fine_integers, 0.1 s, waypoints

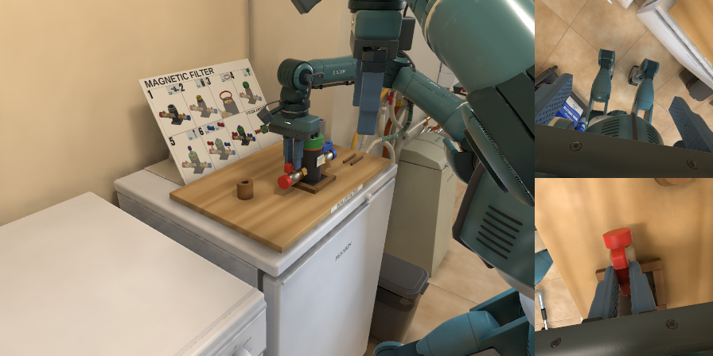R 463 -248 100, 0 0 -100, 87 -49 0, 14. L 344 75 331, 0 0 -100, 0 -100 0, 110. Base. Camera 391 572 474, 14 -88 -45, -99 -16 0
46257,-24849,9988,-27123,-15812,30,1360,34374,7518,33090,31400,26,16,11000,0,0,0

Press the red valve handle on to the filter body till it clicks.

46289,-25045,9987,-27095,-15810,51,664,34466,7460,33067,31407,28,-3,11000,-58,0,-4
